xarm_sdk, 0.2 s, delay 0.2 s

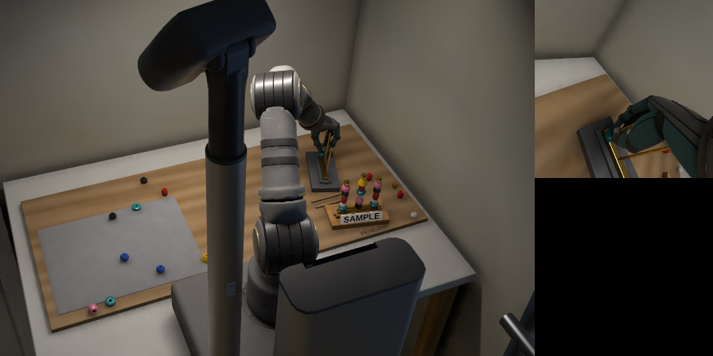R 477 -298 71, 1 0 -100, 12 -99 0, 6, tips 12 31 104, 20 49 105, 5 49 105. Base. Camera -686 390 1160, 67 -31 -67, -38 -92 5
arm.set_servo_cartesian([477.3, -298.1, 71.1, 179.8, -0.4, 6.7])
arm.set_gripper_position(61)
arm.move_thumb(12.1, 30.6, 103.5)
arm.move_index(20.1, 48.8, 104.7)
arm.move_middle(4.9, 49.2, 104.5)
base.move(0.0, 0.0, 0.0)

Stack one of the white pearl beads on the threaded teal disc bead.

arm.set_servo_cartesian([478.2, -297.4, 103.1, 179.8, -0.4, 6.7])
arm.set_gripper_position(95)
arm.move_thumb(11.9, 28.4, 103.8)
arm.move_index(20.1, 49.9, 104.8)
arm.move_middle(4.9, 51.5, 104.7)
base.move(0.2, 0.0, 0.0)
